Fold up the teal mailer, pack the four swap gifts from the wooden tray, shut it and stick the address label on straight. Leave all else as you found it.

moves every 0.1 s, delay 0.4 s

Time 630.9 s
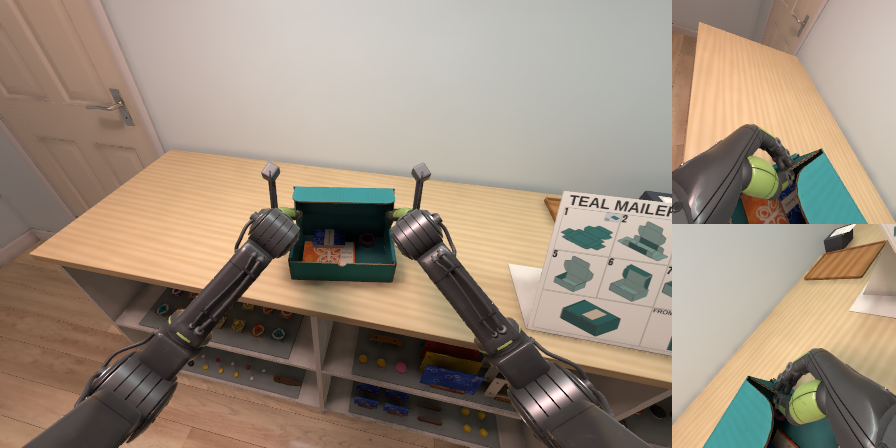C542 R531614384454548575588533533002t517540623i524555625m507558624r490543555l478542551e572616284 L474614385549548573587466463002t516460623i523445624m508442624r490458556l478458551e427615287 E500541

hold
R494504497503497502500 L506504497503504498500
R494508494506497502500 L506508494506504498500
R494510493507497502500t506528486m498484493 L505509493507503498500
R494509493506496502500 L505508494507504498500e493506489
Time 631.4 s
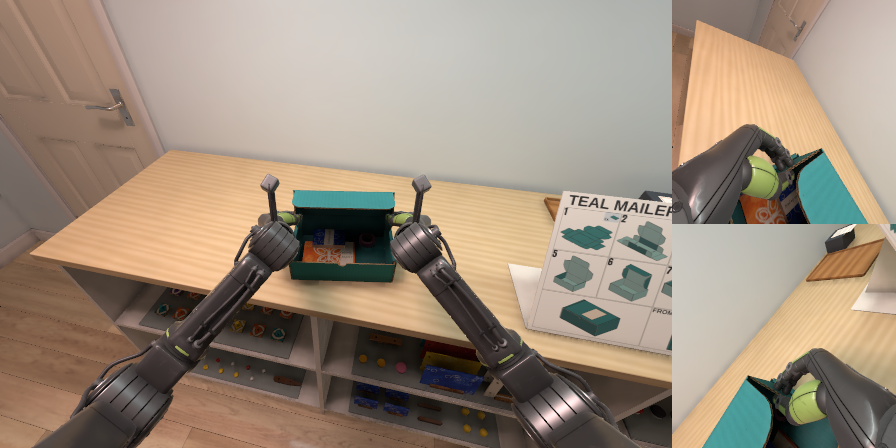C542 R530615383454543577588531535002t517540623i524555625m507558624r490543555l478542551e573618282 L474616384550543575586469461002t516460623i523445624m506442624r490458556l478458551e426617285 E500541

R495509494505496502500 L506508494505504498500
R495508494504496502500 L506507495504504498500
R495508495504496502500 L506507495504504499500
R495508496504497502500e505503493 L506507495504504499500
R495508496503497502500 L506507496503504498500
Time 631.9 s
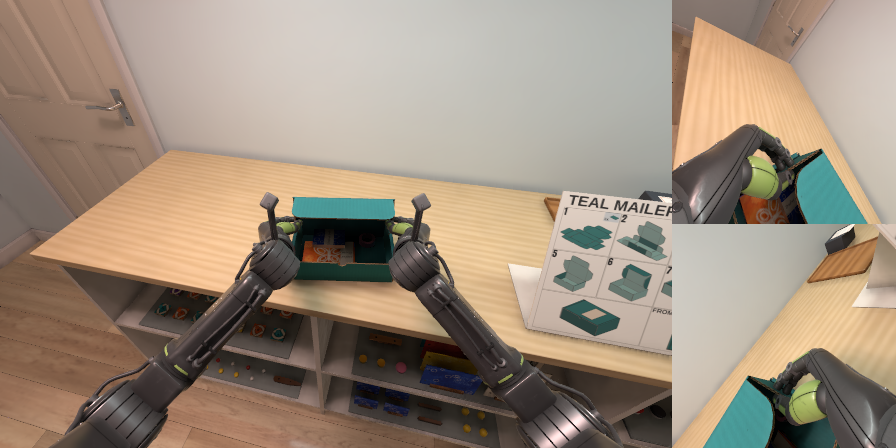C542 R530618381454536581588528538002t517540623i524555625m506558624r490543555l478542551e574622276 L474618382550536579586472458002t516460623i523445624m506442624r490458556l478458551e424620280 E500541

R495507497502496502500 L506506496503504498500
R495504498501496502500 L506504497
hold
hold
R498501499 L503500499
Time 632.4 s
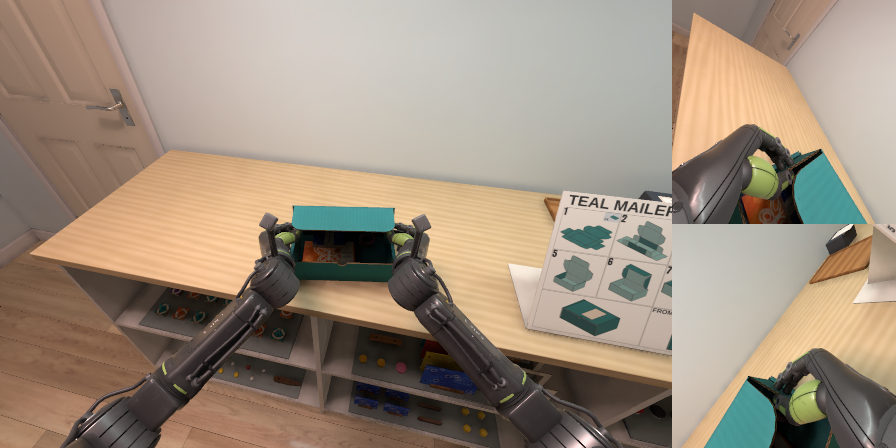C542 R530621379454528584588524541002t517540623i524555625m505559625r490543555l478542551e575624272 L474622381551529581586475455002t515460623i523444624m506442624r490458556l478458551e423623276 E500541

R500501499 L501499499
R502500499 L499499499
R503500499 L498498499t506478490i499507497m499514494
Lt502492497i500502499m500505498
Lt500501500i500498500m500499500
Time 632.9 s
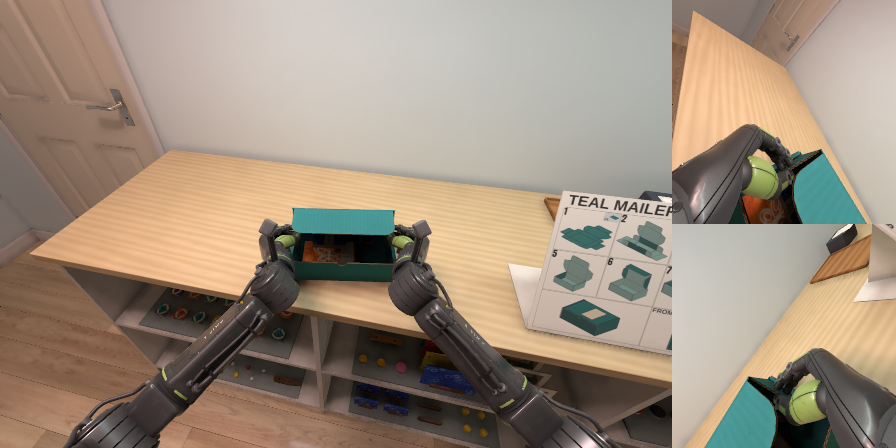C542 R530622379453527584588524542002t516540623i524555625m505559625r490543555l478542551e575625271 L473623380551527582586476455002t515460623i523445624m506442625r490458556l478458551e423624274 E500541

L501499499500502499500t500502500i500496501m500497501
Lm500496501
hold
L499498500t501506500i500494500m500494500r500500501l500500501
Rt506529485i497490496m500483491 L499498498t501510500i500491500r500500503l500502504
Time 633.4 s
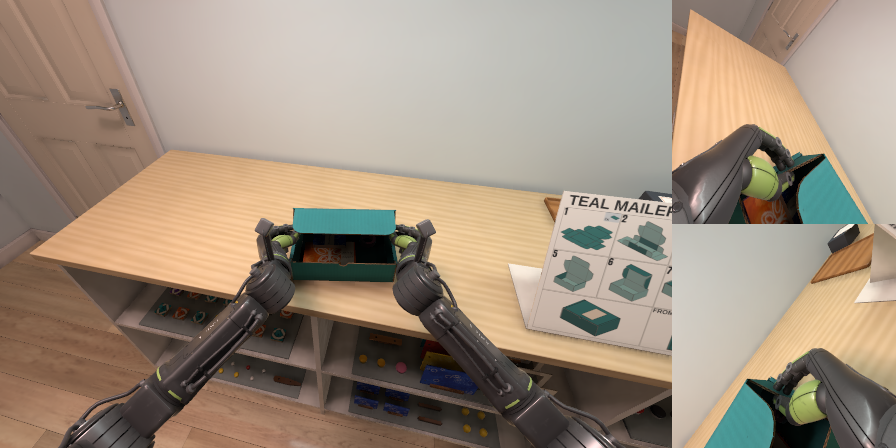C542 R532622379452527584587524542002t516539623i524554625m505559625r490543555l478542551e577624270 L473623380552527581585476453003t515462623i523446623m507442624r490458556l478458551e422624274 E500541

L499499495t501510500i500493501r500501504l500501503
L499499485t501509500i500495501m500498500r500502507l501502505e493501493
L498497475t500506500m500498500l500500503
L496494472i500498500r500500503l500500503
L495492476500501501500i500498500m500498500r500500502l500500502
